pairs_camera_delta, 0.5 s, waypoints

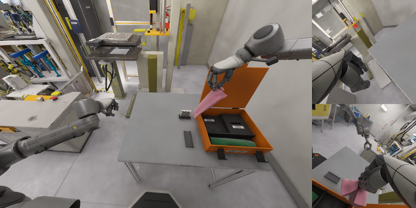R 287 -82 513, -1 71 70, -100 -5 5, 0, tips 16 38 134, 24 52 135, 6 52 135, -11 51 132. L -271 50 680, 3 58 81, -13 81 -57, 27, tips 15 -29 134, 25 -72 135, 6 -72 135, -11 -72 132. Base. Camera 1449, 0 -71 -70

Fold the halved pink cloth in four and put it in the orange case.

R: position x=+120 y=+8 z=+0 rotation rx=+0.0 ry=-0.2 rz=-0.8 thumb thumb_x=+2 thumb_y=+18 thumb_z=-6 index index_x=-2 index_y=-9 index_z=-4 middle middle_x=+0 middle_y=-5 middle_z=-3 ring ring_x=+0 ring_y=+0 ring_z=+0 | L: position x=+0 y=+0 z=+0 grip=+1 thumb thumb_x=+0 thumb_y=+0 thumb_z=+0 index index_x=+0 index_y=+0 index_z=+0 middle middle_x=+0 middle_y=+0 middle_z=+0 ring ring_x=+0 ring_y=+1 ring_z=+0 | base forward=+0 left=+0 turn_left=+0.0
